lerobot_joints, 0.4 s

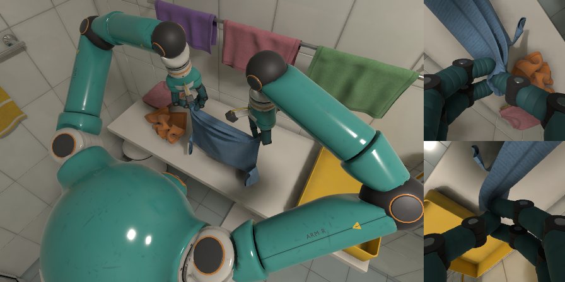R joints 129 73 -58 119 118 -105 33, 372 -155 1170, 20 1 -98, 65 75 14, 0, tips 0 -3 141, 12 6 145, -12 1 143. L joints 136 57 -63 114 -62 103 -128, 356 62 1170, 21 1 -98, -74 66 -15, 0, tips 0 6 142, 12 -7 144, -12 -7 144. Torso joints 430. Base. Camera -22 -296 1667, 48 37 -79, 59 -81 -2
{"right_j1.pos": 129.3, "right_j2.pos": 72.8, "right_j3.pos": -58.5, "right_j4.pos": 118.6, "right_j5.pos": 118.4, "right_j6.pos": -105.5, "right_j7.pos": 32.8, "right_grip.pos": 0, "right_thumb_x.pos": 0.0, "right_thumb_y.pos": -2.9, "right_thumb_z.pos": 141.3, "right_index_x.pos": 11.5, "right_index_y.pos": 5.6, "right_index_z.pos": 144.8, "right_middle_x.pos": -11.5, "right_middle_y.pos": 1.2, "right_middle_z.pos": 142.9, "left_j1.pos": 136.3, "left_j2.pos": 56.6, "left_j3.pos": -62.9, "left_j4.pos": 114.0, "left_j5.pos": -62.2, "left_j6.pos": 102.7, "left_j7.pos": -127.9, "left_grip.pos": 0, "left_thumb_x.pos": 0.0, "left_thumb_y.pos": 6.1, "left_thumb_z.pos": 142.3, "left_index_x.pos": 11.5, "left_index_y.pos": -7.2, "left_index_z.pos": 144.3, "left_middle_x.pos": -11.5, "left_middle_y.pos": -7.1, "left_middle_z.pos": 144.3, "t1.pos": 430.5, "forward.pos": 0.0, "left.pos": 0.0, "turn_left.pos": 0.0}

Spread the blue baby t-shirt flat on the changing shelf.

{"right_j1.pos": 139.3, "right_j2.pos": 75.1, "right_j3.pos": -59.2, "right_j4.pos": 119.7, "right_j5.pos": 121.4, "right_j6.pos": -106.8, "right_j7.pos": 34.6, "right_grip.pos": 0, "right_thumb_x.pos": 0.0, "right_thumb_y.pos": 10.7, "right_thumb_z.pos": 133.2, "right_index_x.pos": 11.5, "right_index_y.pos": -8.7, "right_index_z.pos": 137.4, "right_middle_x.pos": -11.5, "right_middle_y.pos": -8.6, "right_middle_z.pos": 137.8, "left_j1.pos": 145.8, "left_j2.pos": 56.9, "left_j3.pos": -63.1, "left_j4.pos": 114.1, "left_j5.pos": -59.6, "left_j6.pos": 104.5, "left_j7.pos": -125.5, "left_grip.pos": 0, "left_thumb_x.pos": 0.0, "left_thumb_y.pos": -9.6, "left_thumb_z.pos": 133.2, "left_index_x.pos": 11.5, "left_index_y.pos": 5.9, "left_index_z.pos": 138.2, "left_middle_x.pos": -11.5, "left_middle_y.pos": 5.9, "left_middle_z.pos": 138.2, "t1.pos": 429.9, "forward.pos": 0.0, "left.pos": 0.0, "turn_left.pos": 0.0}
